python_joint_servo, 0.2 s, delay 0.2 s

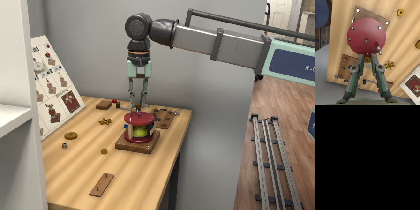R joints 4 98 101 93 0 -98 -109, 695 -50 119, 0 0 -100, 97 26 0, 17. Torso joints 620. Base. Camera 557 847 466, 8 -93 -36, -99 -10 4
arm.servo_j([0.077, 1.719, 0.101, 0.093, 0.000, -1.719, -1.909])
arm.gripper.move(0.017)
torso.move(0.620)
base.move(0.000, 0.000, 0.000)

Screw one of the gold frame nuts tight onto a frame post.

arm.servo_j([0.064, 1.717, 0.100, 0.092, -0.033, -1.707, -1.901])
arm.gripper.move(0.011)
